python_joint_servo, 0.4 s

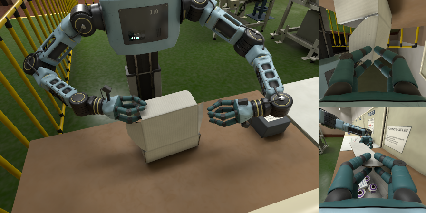R joints -3 58 -22 121 140 -31 -5, 425 -92 233, 37 93 -4, 93 -36 6, 5, tips 18 -11 131, 19 10 131, -19 11 132, -19 -10 131. L joints 57 44 -69 61 -36 91 -17, 476 158 184, -33 -90 -28, 93 -36 5, 4, tips 18 10 131, 19 -10 131, -19 -10 131, -19 10 131. Torso joints 793. Base. Camera 882 -137 696, -69 16 -70, 26 97 -3
right.servo_j([-0.052, 1.017, -0.392, 2.108, 2.450, -0.540, -0.095])
right.gripper.move(0.005)
right.move_thumb(0.018, -0.011, 0.131)
right.move_index(0.019, 0.010, 0.131)
right.move_middle(-0.019, 0.011, 0.132)
right.move_ring(-0.019, -0.010, 0.131)
left.servo_j([1.002, 0.768, -1.202, 1.067, -0.630, 1.595, -0.298])
left.gripper.move(0.004)
left.move_thumb(0.018, 0.010, 0.131)
left.move_index(0.019, -0.010, 0.131)
left.move_middle(-0.019, -0.010, 0.131)
left.move_ring(-0.019, 0.010, 0.131)
torso.move(0.793)
base.move(0.000, 0.000, 0.000)

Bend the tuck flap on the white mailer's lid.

right.servo_j([-0.137, 1.205, -0.234, 2.118, 2.562, -0.656, 0.314])
right.move_index(0.019, 0.011, 0.131)
right.move_middle(-0.019, 0.010, 0.131)
right.move_ring(-0.019, -0.011, 0.131)
left.servo_j([1.001, 0.770, -1.201, 1.071, -0.630, 1.592, -0.298])
left.move_index(0.019, -0.011, 0.131)
left.move_ring(-0.019, 0.011, 0.131)
